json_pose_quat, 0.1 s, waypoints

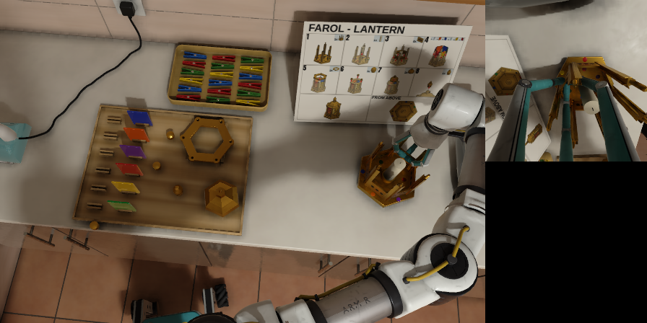R 415 -764 976, 2 -3 -100, -61 79 -4, 0, tips 0 -9 198, 4 3 199, -4 3 198. Base. Camera 63 -264 2041, 36 -6 -93, -16 -99 0
{"arm": {"position": [0.415, -0.764, 0.976], "rotation": [0.007, -0.321, 0.947, -0.016], "gripper": 0.000, "thumb": [0.000, -0.009, 0.198], "index": [0.004, 0.003, 0.199], "middle": [-0.004, 0.003, 0.198]}, "base": [0.000, 0.000, 0.000]}

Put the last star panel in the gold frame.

{"arm": {"position": [0.415, -0.763, 0.966], "gripper": 0.005, "thumb": [0.000, 0.004, 0.194], "index": [-0.011, -0.006, 0.192], "middle": [0.010, -0.005, 0.192]}}
